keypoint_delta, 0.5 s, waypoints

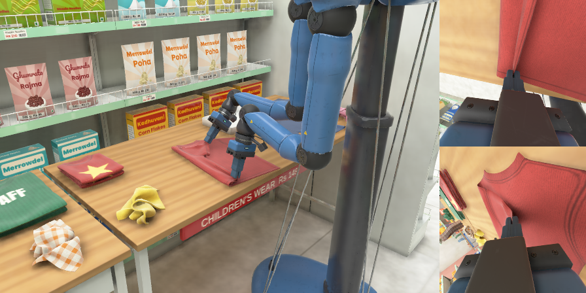R -59 612 1492, -55 75 -37, 62 66 42, 2. L 50 620 1181, -22 96 -17, 79 28 54, 3. Base. Camera 1454, -1 40 92, 100 1 0

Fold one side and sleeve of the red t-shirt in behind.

R525516517492488493496496495 L508505507492497491500499497 B500500500
